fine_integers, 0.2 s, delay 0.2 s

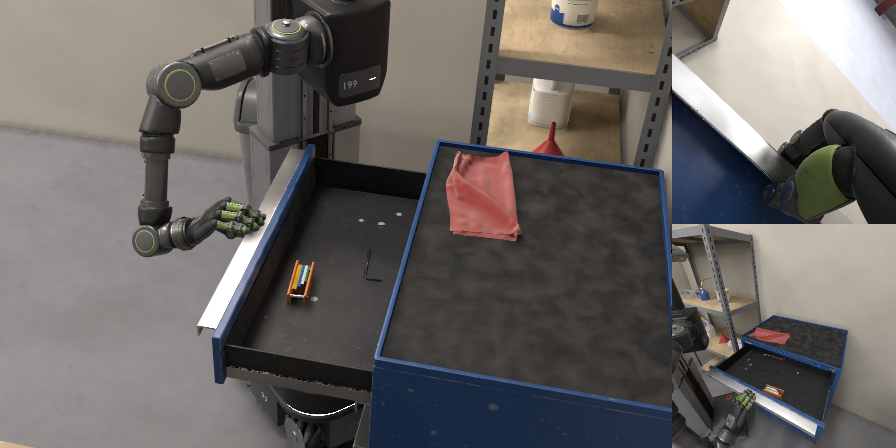R 321 -367 915, 69 68 -25, 17 18 97, 21, tips 16 34 113, 25 71 114, 6 72 115, -11 71 111, -28 70 99. Camera 1634 -1031 1976, -68 44 -58, 53 85 2
32134,-36674,91549,8330,19962,15442,2085,1614,3447,11307,2457,7142,11380,629,7163,11463,-1141,7101,11127,-2806,7031,9945

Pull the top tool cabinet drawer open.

31961,-36683,91552,8408,20062,15373,3026,1691,2700,11333,2448,7889,11379,626,7883,11470,-1142,7827,11122,-2811,7768,9835
